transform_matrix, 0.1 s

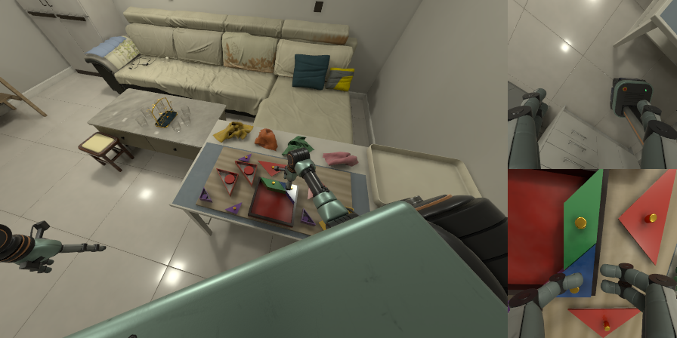R 474 -337 865, 10 -1 -100, 89 -46 9, 21, tips 0 -20 130, 12 18 131, -12 18 130. L 381 492 1029, 0 0 -100, 0 -100 0, 126, tips 0 75 145, 12 -74 147, -12 -74 147. Base. Head -20 56. Camera 120 -22 1635, 52 -19 -83, -34 -94 0
right matrix: 0.454 0.886 0.097 0.474 0.890 -0.455 -0.012 -0.337 0.033 0.092 -0.995 0.865; gripper: 0.021; thumb: 0.000 -0.020 0.130; index: 0.012 0.018 0.131; middle: -0.012 0.018 0.130
left matrix: 1.000 0.000 -0.002 0.381 0.000 -1.000 -0.003 0.492 -0.002 0.003 -1.000 1.029; gripper: 0.126; thumb: 0.000 0.075 0.145; index: 0.012 -0.074 0.147; middle: -0.012 -0.074 0.147
base: 0.000 0.000 0.000
head: -0.349 0.976

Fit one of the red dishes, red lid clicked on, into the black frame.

right matrix: 0.414 0.907 0.077 0.455 0.910 -0.414 -0.011 -0.398 0.022 0.075 -0.997 0.865; gripper: 0.020; thumb: 0.000 -0.020 0.128; index: 0.012 0.016 0.130; middle: -0.012 0.016 0.130
left matrix: 1.000 -0.001 -0.002 0.380 -0.001 -1.000 -0.002 0.492 -0.002 0.002 -1.000 1.029
